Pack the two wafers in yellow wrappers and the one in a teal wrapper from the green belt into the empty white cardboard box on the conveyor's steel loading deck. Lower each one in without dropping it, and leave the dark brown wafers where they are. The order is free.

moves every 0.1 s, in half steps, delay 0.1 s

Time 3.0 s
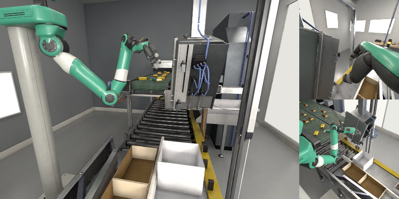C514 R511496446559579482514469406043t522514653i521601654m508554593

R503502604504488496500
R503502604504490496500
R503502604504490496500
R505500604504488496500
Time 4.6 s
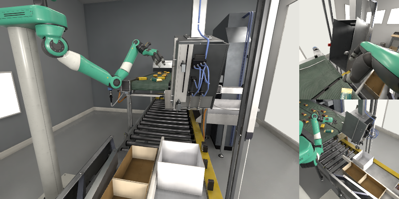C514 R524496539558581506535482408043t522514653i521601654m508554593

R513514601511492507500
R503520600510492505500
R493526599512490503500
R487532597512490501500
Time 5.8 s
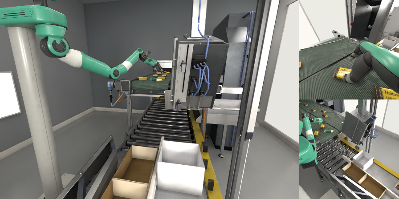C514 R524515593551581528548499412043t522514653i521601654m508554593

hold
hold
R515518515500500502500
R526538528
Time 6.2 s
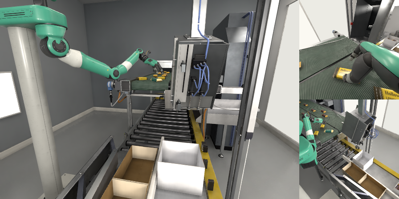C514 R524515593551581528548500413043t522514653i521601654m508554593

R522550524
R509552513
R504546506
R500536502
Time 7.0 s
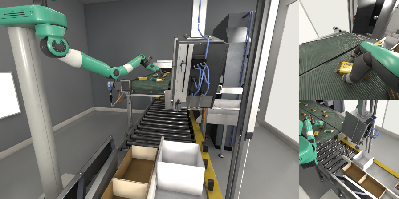C514 R528528598551581528548500413043t523514653i522601654m508554593

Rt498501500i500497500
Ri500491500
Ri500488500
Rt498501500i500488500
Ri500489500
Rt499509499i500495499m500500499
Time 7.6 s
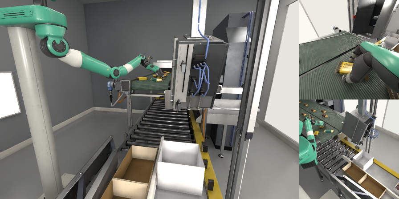C514 R528528598551581528548500413041t523512653i522593655m508554593

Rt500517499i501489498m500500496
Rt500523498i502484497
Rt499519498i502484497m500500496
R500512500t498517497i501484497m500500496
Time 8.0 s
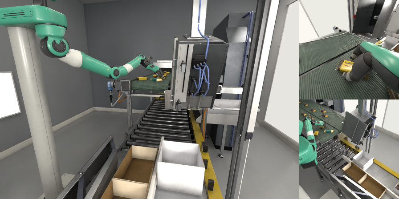C514 R528528598551581529548500413029t525522653i523587654m508554589

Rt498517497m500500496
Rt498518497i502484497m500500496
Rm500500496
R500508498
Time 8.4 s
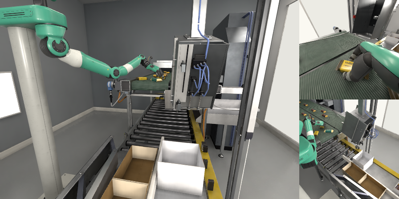C514 R528528598551581528548500413028t524522653i523587654m508554584

R501488492500500504500m500500496
R505464482501498508500
R511442455503496512500
R513440429505496516500t502517497i502483496m500502499
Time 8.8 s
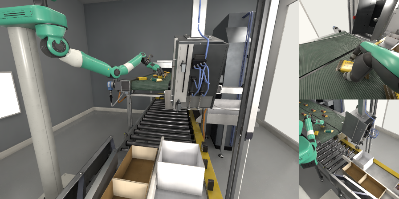C514 R529523595548583529549502413028t521523653i523587655m509554580

R511454409505494518500
R505466399505492516500
R494478394505492508500
R484486395506492500500
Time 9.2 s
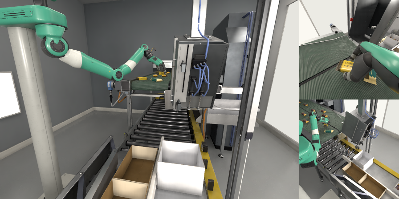C514 R530514575537586535553512416029t522523653i523587654m508556579

R472492396506494494500
R466496396505494490500
R463504398505494488500t503517497
R461510399505496488500
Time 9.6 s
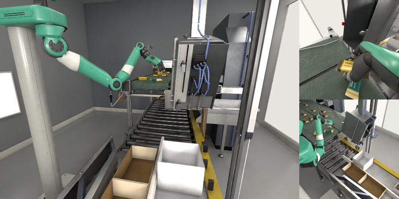C514 R524512552541581542558512420029t522523653i523587654m508556579

R459516401505496488500
R457522403503496490500
R461528403501498492500
R463534404502498496500
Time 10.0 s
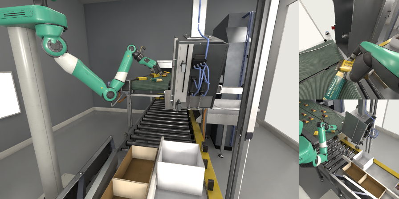C514 R515516531547575546562510422029t523523653i523587654m509556579

R467542406500498498500
R471550410
R476558414
R482564417496500502500
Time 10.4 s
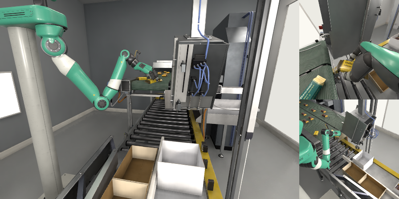C514 R508526511548574547563509423029t523523653i523587654m508556579

R488570423494500500500
R493576428494502500500
R497580434496502500500
R504584438496502498500
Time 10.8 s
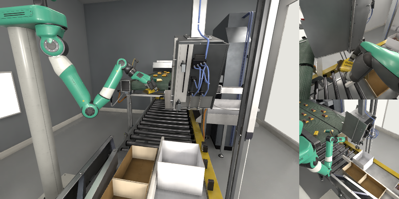C514 R506542494547576545563506422029t523523653i523587654m508556579

R510584439494500498500
R512584441
R516584441496502498500
R518584439496504498500
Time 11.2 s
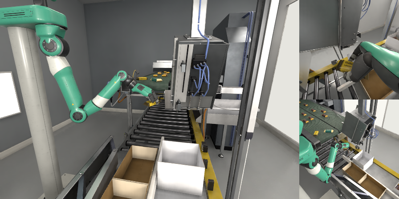C514 R508561480547577542563504423029t524523653i523587654m508556579

R522582438496504498500
R526580438496504498500
R530578438494502498500
R534578437494502500500
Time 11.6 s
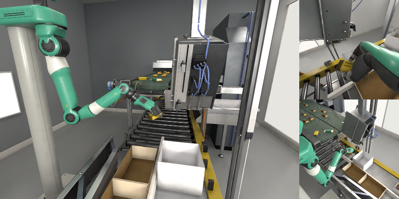C514 R513579467548578539562502421029t524523653i523587654m508556579

R538576437494502500500
R542574441492502503500
R544566447490502505500
R541554457492500505500
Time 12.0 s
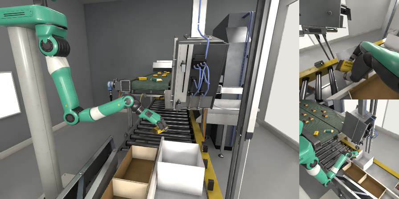C514 R522596453547581536562499421029t524523653i523587654m508556579

R524532476494500502500
R509508491
R502498500
hold
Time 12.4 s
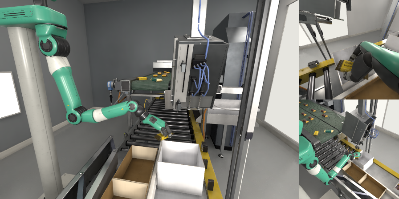C514 R526602448545583533562498421029t524523653i523587654m508556579

hold
hold
R519522483496496502500
R539544463492494507500
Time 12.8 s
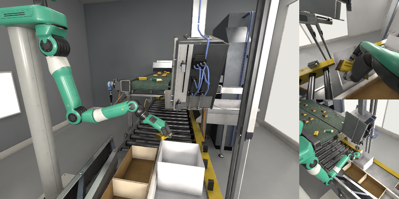C514 R526602448545583533562497422029t524523653i523587654m508556579

R557558456487492511500
R563566457483490513500
R560580470487492517500
R549590482492498523500
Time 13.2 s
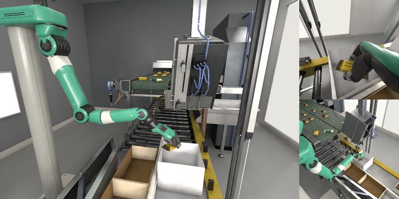C514 R538617439535590527568496426029t524523653i523587654m508556579

R534596496498502526500
R518594503504504530500
R503578508506506530500
R491560511508506529500
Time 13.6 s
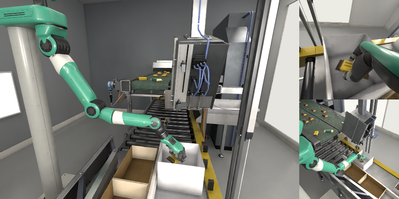C514 R544638438515595528566511426029t524523653i523587654m508556579

R483550511510506525500
R483544509510506521500
R484544507507506518500
R490542505505504512500
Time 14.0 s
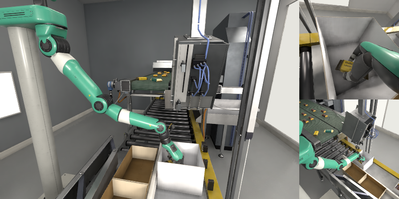C514 R540649441499594534559528424029t524523653i523587654m508556579

R492534505502502506500
R496524502
R498514500
hold
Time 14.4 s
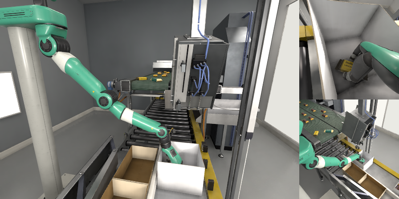C514 R538656441496593536557532424028t524523653i523587654m508556579

hold
hold
R500500500500500502500t501508499i501492498
Rt499500500i500499500
Rt500499500i500501500
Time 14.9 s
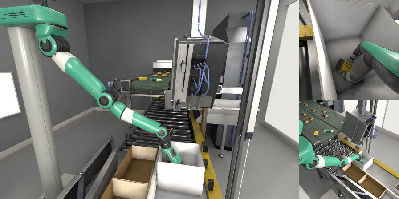C514 R538656441496593536557532424028t524523653i523587654m508556579

Rt500499500i500502500
Rt500499500i500502500
Rt500498500i500502500
Rt499495500i499507500m500499505
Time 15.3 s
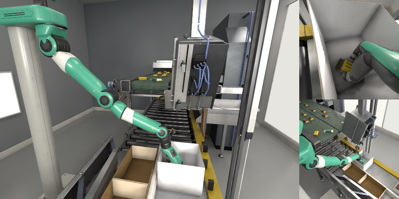C514 R538657441496593536556532424032t524521653i523589654m508556579

Rt498497500i499507500m500500507
Rt498500500m500500507
Ri500503500m500500507
R500488500500500498500i499503500m500499506
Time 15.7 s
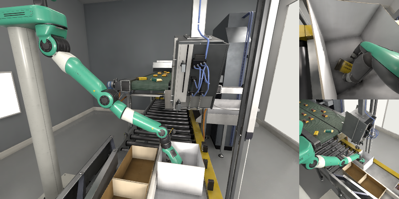C514 R538656441496593536556532424038t522517653i522595654m508556586

R502464498498500496500m500499505
R506444496497500490500i500501500
R510430495495498480500
R508424493494496474500i500499500
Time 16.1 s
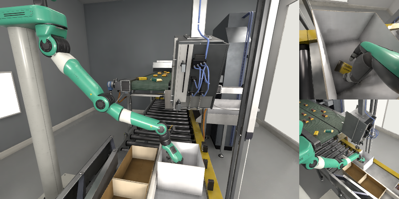C514 R539649441500594535558529424037t521519653i521598654m508554592

R506422496494496468500
R504420498495496464500
R490414505499492464500
R477410514504490466500
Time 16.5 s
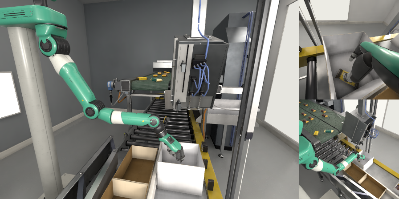C514 R541632440520593530564511424037t521519653i521597654m508554593

R462412529508490469500
R453416541508488471500
R446426552506486475500
R442434562505484482500
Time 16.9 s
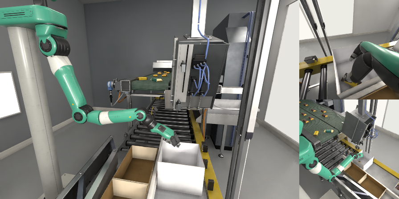C514 R534612445539585535571497430037t521519653i521597654m508554593

R443438568503482484500
R445438572501482486500
R449436574499482488500
R453434574497480490500
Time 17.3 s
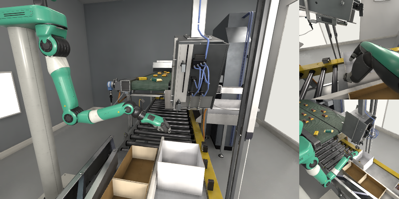C514 R522597460545579541578488439037t521519653i521597654m508554593

R461428571497478492500
R467422569500478494500
R473418566500478494500
R479414566498476496500
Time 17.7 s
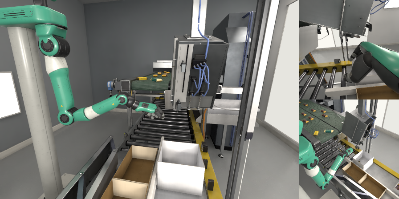C514 R513582476544577545585481451037t521519653i521597654m508554593

R487412563498474498500
R490410563498474498500
R494408563500474498500
R497408564500474498500
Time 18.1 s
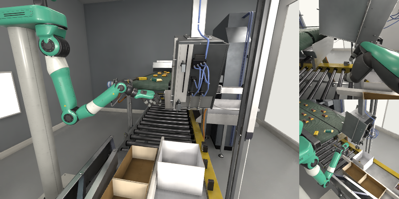C514 R509563490538578551591477467037t521519653i521597654m508554593

R501408564500472500500
R501408566500472500500
R501412568498472500500
R499414572498472500500
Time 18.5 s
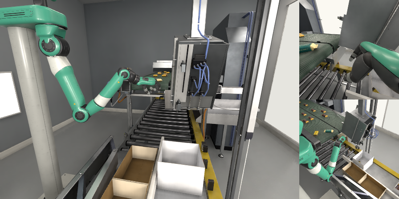C514 R508543504528578556596476485037t521519653i521597654m508554593

R501418576498470502500
R506422578498468504500
R515430575499466508500
R523440573499466512500
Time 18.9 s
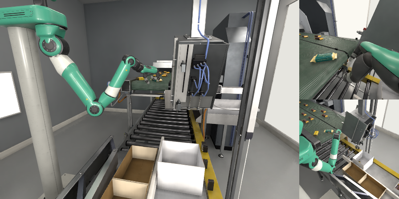C514 R507525521514579559597477507037t521519653i521597654m508554593

R529454566499466516500
R535466562497466518500
R539478561497468518500
R535490564499470518500
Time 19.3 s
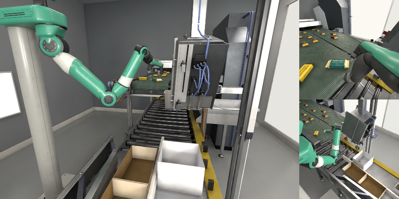C514 R512515535490581558594489533037t521519653i521597654m508554593

R525506564499478516500
R516518557499486510500
R507516536
hold
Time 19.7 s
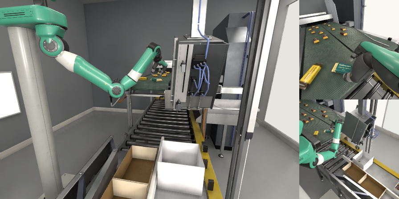C514 R517516549470579553587500549037t521519653i521597654m508554593

hold
hold
R494510523t500497500i500504500
R487522543500502500500t500496500
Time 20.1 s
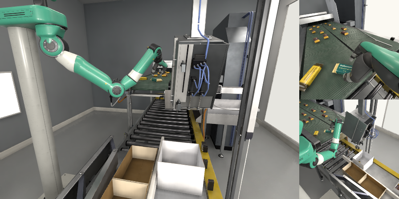C514 R517516550470579553587500550037t521519653i521597654m508554593

R489536537
R495544516500502500500
R498542506
R498532502
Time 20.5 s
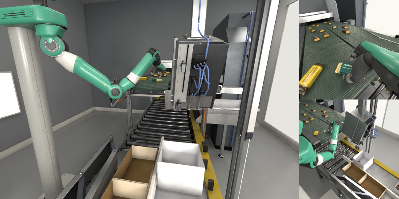C514 R515524557470579553587500549042t521515653i521601654m508554593

R500518500
R500506500
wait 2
Rt499507500i500494500
Rt500512500i501489500
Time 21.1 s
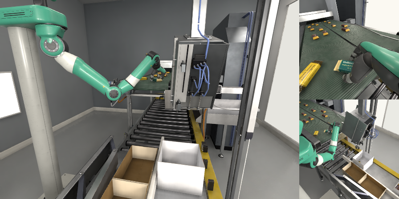C514 R515528557471579553587500548042t522515653i521601654m508554592

R500502500t499513500i501488500
Rt499511500i501490500
Rt499498500i500499500
Rt500505499i501494499m500500499
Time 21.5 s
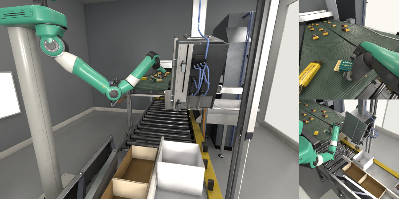C514 R515528557471579553588500548029t522523654i522591655m509554592

Rt500511497i502487497m500499496
Rt500517497i502484497
Rm500500496
Rt500518497i502483497m500500496
Rm500500496
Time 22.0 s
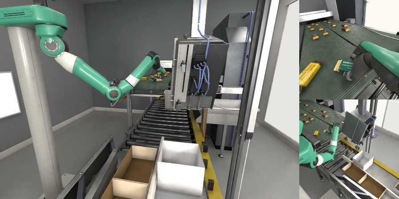C514 R515528557470579553587500548027t523524653i522589654m509554588

Rm500500496
hold
R500488496502502500500m500500496
R497464488502504500500
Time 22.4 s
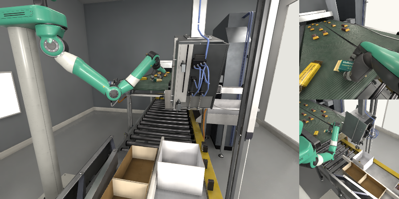C514 R515528557470579553588500548027t522524653i522589654m509554583

R489450465504510496500
R481452433506520494500m500501498
R475466408508528493500
R475484398508530493500
